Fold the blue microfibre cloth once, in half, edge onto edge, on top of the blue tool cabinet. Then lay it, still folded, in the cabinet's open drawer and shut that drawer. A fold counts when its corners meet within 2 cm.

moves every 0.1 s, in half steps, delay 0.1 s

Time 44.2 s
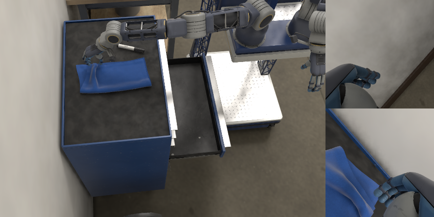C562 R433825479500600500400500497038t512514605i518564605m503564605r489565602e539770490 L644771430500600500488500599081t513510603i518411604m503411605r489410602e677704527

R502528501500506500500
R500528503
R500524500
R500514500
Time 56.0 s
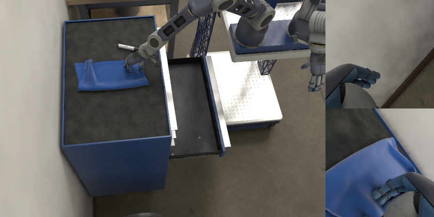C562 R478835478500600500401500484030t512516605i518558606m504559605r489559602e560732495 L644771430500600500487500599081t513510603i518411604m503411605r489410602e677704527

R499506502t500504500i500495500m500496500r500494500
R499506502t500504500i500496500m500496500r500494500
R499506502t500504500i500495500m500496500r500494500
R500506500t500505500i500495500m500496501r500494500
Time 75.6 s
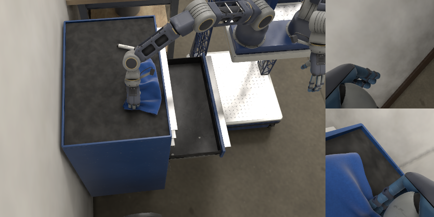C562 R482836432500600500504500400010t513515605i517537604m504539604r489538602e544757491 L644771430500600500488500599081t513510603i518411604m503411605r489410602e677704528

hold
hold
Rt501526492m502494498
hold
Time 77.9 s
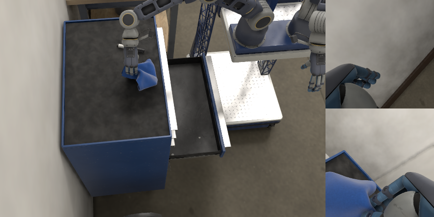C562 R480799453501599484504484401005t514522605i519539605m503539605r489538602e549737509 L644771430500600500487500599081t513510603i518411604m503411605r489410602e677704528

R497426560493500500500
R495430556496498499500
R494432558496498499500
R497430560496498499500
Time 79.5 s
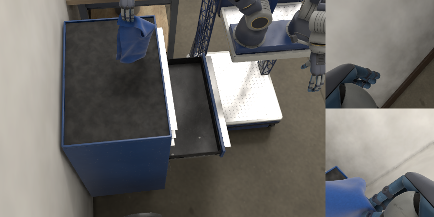C562 R476759486502597474506474404005t514522605i519540605m504539606r489538602e550731528 L644771430500600500488500599081t513510603i518411604m503411605r489410602e677704528

hold
hold
hold
hold
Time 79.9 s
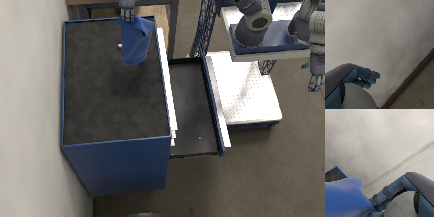C562 R476759486502597474506474404005t514522605i519540605m504539606r489538602e550731528 L644771430500600500488500599081t513510603i518411604m503411605r489410602e677704528

hold
hold
hold
hold
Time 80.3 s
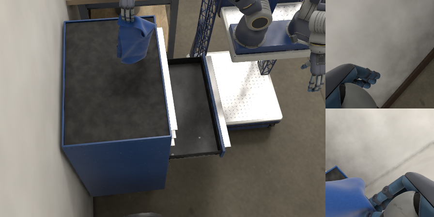C562 R476759486502597474506474404005t514522605i519540605m504539606r489538602e550731528 L644771430500600500488500599081t513510603i518411604m503411605r489410602e677704528

hold
hold
hold
hold
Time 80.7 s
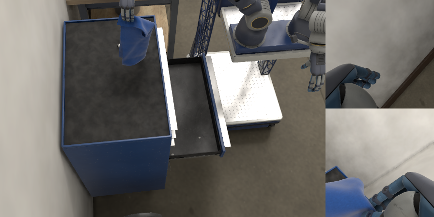C562 R476759486502597474506474404005t514522605i519540605m504539606r489538602e550731528 L644771430500600500488500599081t513510603i518411604m503411605r489410602e677704528

hold
hold
hold
hold
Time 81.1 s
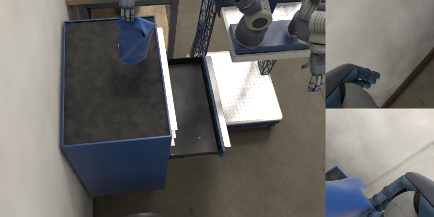C562 R476759486502597474506474404005t514522605i519540605m504539606r489538602e550731528 L644771430500600500488500599081t513510603i518411604m503411605r489410602e677704528

hold
hold
hold
hold
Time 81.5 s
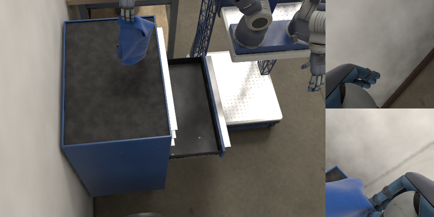C562 R476759486502597474506474404005t514522605i519540605m504539606r489538602e550731528 L644771430500600500488500599081t513510603i518411604m503411605r489410602e677704528

hold
hold
hold
hold
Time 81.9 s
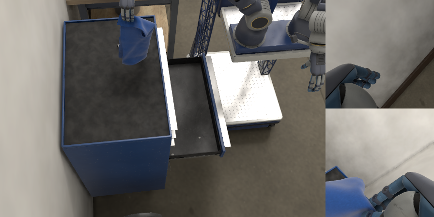C562 R476759486502597474506474404005t514522605i519540605m504539606r489538602e550731528 L644771430500600500488500599081t513510603i518411604m503411605r489410602e677704528

hold
hold
hold
hold
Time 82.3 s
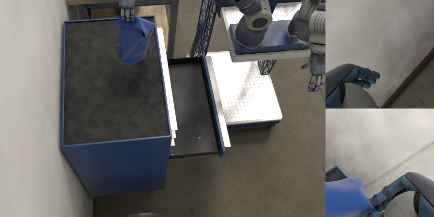C562 R476759486502597474506474404005t514522605i519540605m504539606r489538602e550731528 L644771430500600500488500599081t513510603i518411604m503411605r489410602e677704528

hold
hold
hold
hold
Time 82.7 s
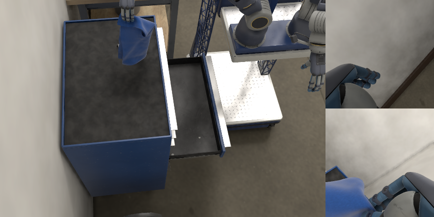C562 R476759486502597474506474404005t514522605i519540605m504539606r489538602e550731528 L644771430500600500488500599081t513510603i518411604m503411605r489410602e677704528

hold
hold
hold
hold
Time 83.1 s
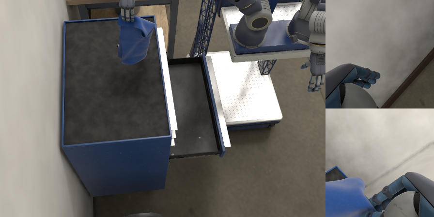C562 R476759486502597474506474404005t514522605i519540605m504539606r489538602e550731528 L644771430500600500488500599081t513510603i518411604m503411605r489410602e677704528

R503516500497500500500
R505538496496498499500
R507554490493498500500
R509560482493498500500
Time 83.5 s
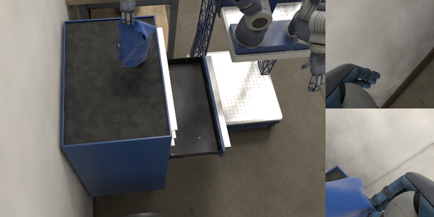C562 R477765485503596472507472404005t515522605i519540605m504539606r489538602e551731528 L644771430500600500487500599081t513510603i518411604m503411605r489410602e677704528

R510560473491498498500
R510558463490498500500
R513556450490500500500
R517554440490498500500e499502474
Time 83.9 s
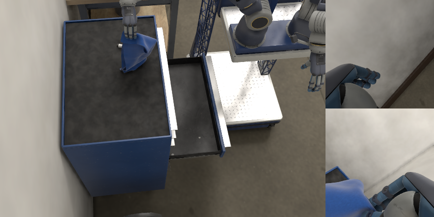C562 R479779476504594465508465407005t515522605i519540605m503539606r489538602e551731526 L644771430500600500487500599081t513510603i518411604m503411605r489410602e677704528

R517552438490498500500
R518552436490498500500
R519550434490498500500
R519546434488498499500
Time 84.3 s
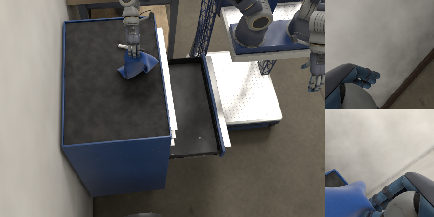C562 R482790463504591459509459409005t515522605i519540605m503539606r489538602e550732522 L644771430500600500488500599081t513510603i518411604m503411605r489410602e677704527

R518542439487498498500
R519538442486498499500
R519534442484498498500
R517534440484498498500
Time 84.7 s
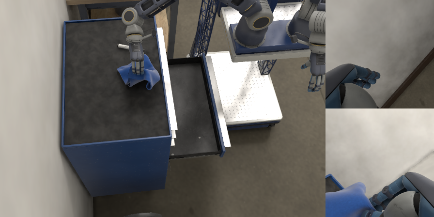C562 R486799449506587451510451414005t515523605i519540605m503539606r489538602e548736518 L644771430500600500487500599081t513510603i518411604m503411605r489410602e677704527

R518532436484498498500
R518530436484498498500
R514524448486498499500
R509516464490498500500
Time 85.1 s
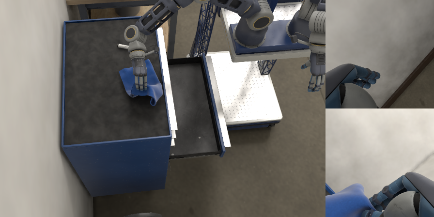C562 R490806435509581442510441420005t515523605i519541605m503539606r489538602e544742514 L644771430500600500488500599081t513510603i518411604m503411605r489410602e677704527

R506506482
R504500495497500500500t500524492
R500498503
hold
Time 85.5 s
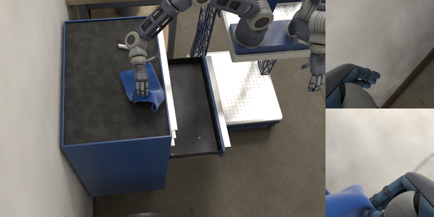C562 R491808431509579439511438422004t515523605i519541605m503540606r489538602e542745513 L644771430500600500488500599081t513510603i518411604m503411605r489410602e677704527

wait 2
R500496503
R500494503
hold
R502496504
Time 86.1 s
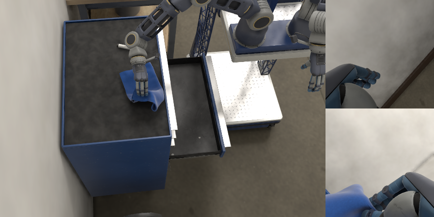C562 R491807431509579439511438422004t515523605i519541605m503540606r489538602e542745513 L644771430500600500488500599081t513510603i518411604m503411605r489410602e677704527

R502498504
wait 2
R497510498502500501500
R490526490504500501500
R485538484509500502500
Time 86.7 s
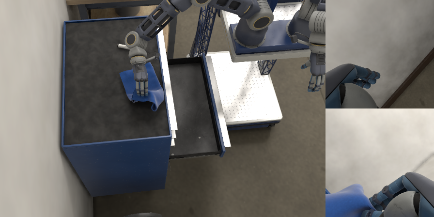C562 R490809431509579440511439421004t515523605i519541605m503540606r489538602e541747511 L644771430500600500488500599081t513510603i518411604m503411605r489410602e677704527

R480544480512500501500
R479546474512500501500
R480550473512500501500
R482544474510500503500
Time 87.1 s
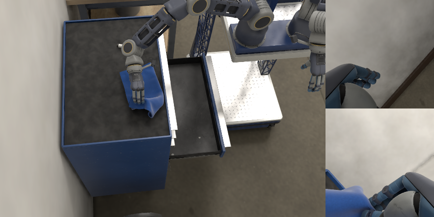C562 R486820426508584447511446417005t515523605i519541605m503540606r489538602e538756505 L644771430500600500488500599081t513510603i518411604m503411605r489410602e677704528

R485536476512500504500
R486532475513500502500
R488532469514500501500
R490526467513502502500
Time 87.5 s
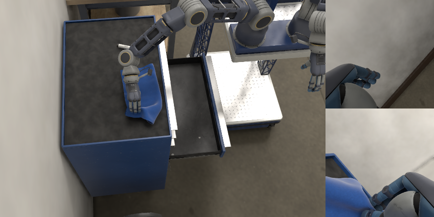C562 R483827421507588454512453413005t515523605i519541605m503539606r489538602e537762500 L644771430500600500488500599081t513510603i518411604m503411605r489410602e677704528

R494516465513502502500
R497508468513500502500
R498506469510500503500
R500502477506500502500
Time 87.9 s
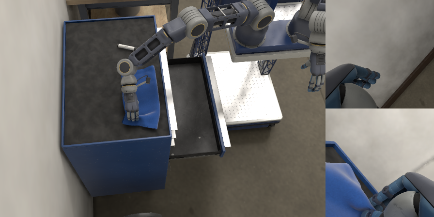C562 R481832413506593463513463408005t515523605i519540605m503539606r489538602e538770492 L644771430500600500488500599081t513510603i518411604m503411605r489410602e677704528

hold
hold
R503496502500500500500
hold
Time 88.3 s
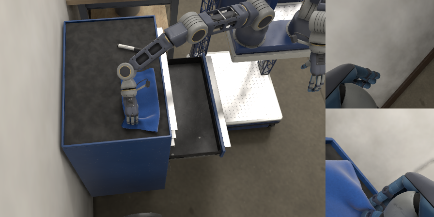C562 R481833410505594466513465407005t515522605i519540605m503539606r489538602e539773489 L644771430500600500488500599081t513510603i518411604m503411605r489410602e677704528

hold
R499496502503500500500
R500496500504500501500t500518494i498494497m500500498r499506501
R502496501506500502500t498503498i500511501m499515500r498518502
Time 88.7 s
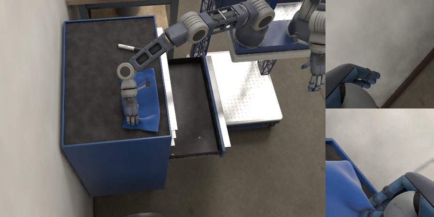C562 R481832410505594467513467407005t515522605i519540605m503539606r489538602e539773489 L644771430500600500487500599081t513510603i518411604m503411605r489410602e677704528

R502494501507500500500t498491499i500520501m500523500r499524501
R499494502507500500500t498488500i499524500m500525500r500519500
R499492502506500502500t499487500i499520498m501516499r502510499
R500484503509502502500t500494500i499510499m500507499r502507499
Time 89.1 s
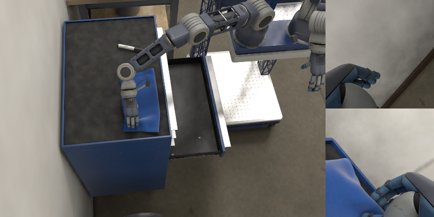C562 R481832410505596471513471405030t513517604i518558606m503560606r488560603e540773487 L644771430500600500488500599081t513510603i518411604m503411605r489410602e677704528

R502472501512504501500t500499500i500502500m500501500
R500462503516506502500
R501458506519508502500
R501462508516506502500
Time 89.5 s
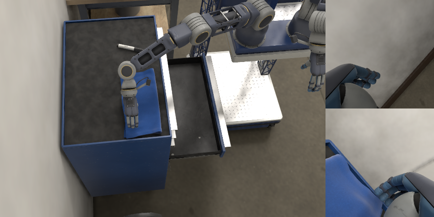C562 R481827411503598479511479403043t513512604i518567605m503567605r490567602e542770485 L644771430500600500487500599081t513510603i518411604m503411605r489410602e677704528

R502470511513506502500
R501484508
R502492504503502500500
hold
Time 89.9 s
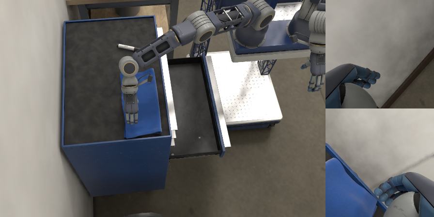C562 R481822412501599489507489401042t513512604i518567605m503567605r490567602e544765484 L644771430500600500488500599081t513510603i518411604m503411605r489410602e677704528

hold
R499498524502498501500
R496498549
R489496574503498500500
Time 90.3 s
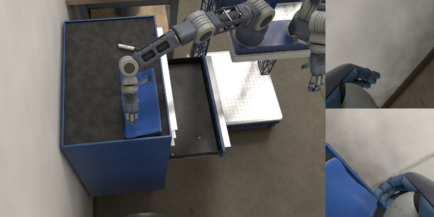C562 R481822414501599490507490401042t513512604i518567605m503567605r490567602e544764484 L644771430500600500488500599081t513510603i518411604m503411605r489410602e677704528

R486496589504498498500
R483494600504498501500
R483494602504498501500
R483496602506498499500e494476538
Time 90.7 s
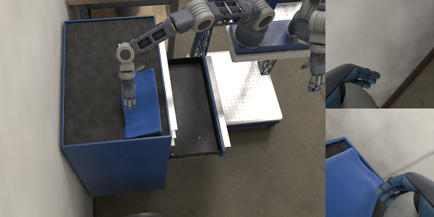C562 R477821434501600493508493401042t513512604i518567605m503567605r490567602e543754495 L644771430500600500487500599081t513510603i518411604m503411605r489410602e677704528

R483500602506496499500e495484536
R485498601506496502500
R486494599504498501500
R487494590504498501500
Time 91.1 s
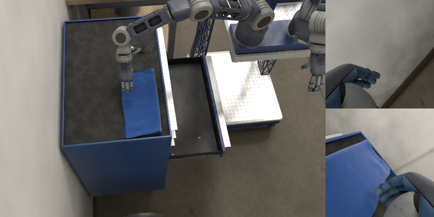C562 R473821453500600496511496401042t513512604i518567605m503567605r490567602e541752501 L644771430500600500488500599081t513510603i518411604m503411605r489410602e677704527

R489498582506498499500
R492498564
R493498547
R495498526502498501500
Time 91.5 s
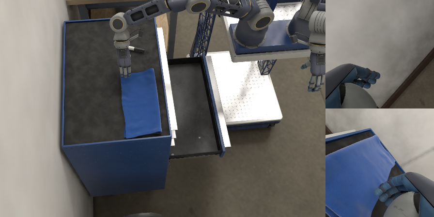C562 R470821470501600499512499401042t513512604i518567605m503567605r490567602e540750509 L644771430500600500487500599081t513510603i518411604m503411605r489410602e677704527

hold
hold
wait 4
R502498501
hold
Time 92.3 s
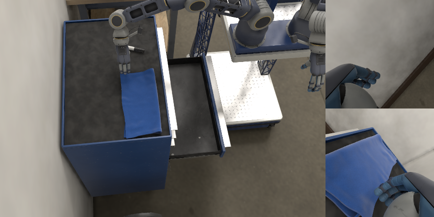C562 R470821473500600500512500401042t513512604i518567605m503567605r490567602e539750510 L644771430500600500487500599081t513510603i518411604m503411605r489410602e677704527

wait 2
R499502504491500498500t500503500i500499500m500499500r500496500
R495506506484500498500t501510499i500495499m500497499
R493510510475500496500t500504500i500498500m500499500
R490512507468500496500t500510499i500494500m500496500
